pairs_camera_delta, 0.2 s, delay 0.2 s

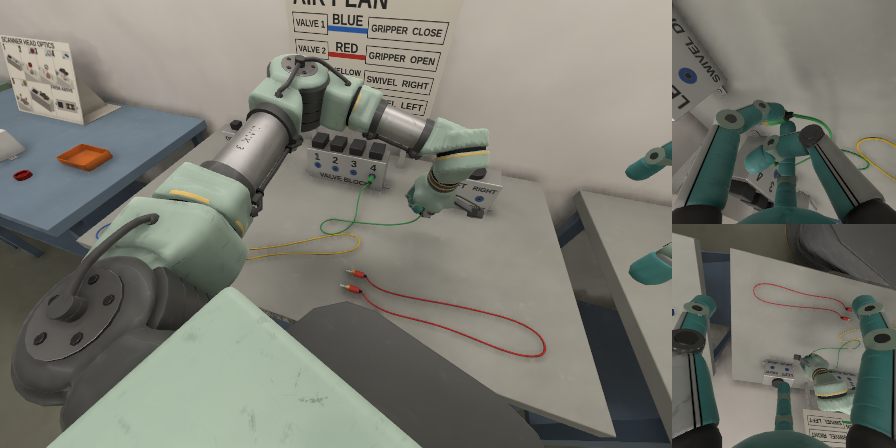R 299 6 193, 0 65 76, -80 -45 39, 142, tips 0 -82 147, 71 41 147, -71 41 147. L 218 -32 622, 7 36 93, -18 92 -34, 18, tips 0 -28 101, 12 -1 143, -12 -2 144. Base. Head 36 49. Camera 536, 0 -65 -76

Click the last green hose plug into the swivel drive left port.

R: position x=+1 y=+0 z=+0 | L: position x=+82 y=+5 z=+14 rotation rx=+0.0 ry=+5.1 rz=+5.8 grip=-15 index index_x=-17 index_y=+2 index_z=-9 middle middle_x=+17 middle_y=+3 middle_z=-9
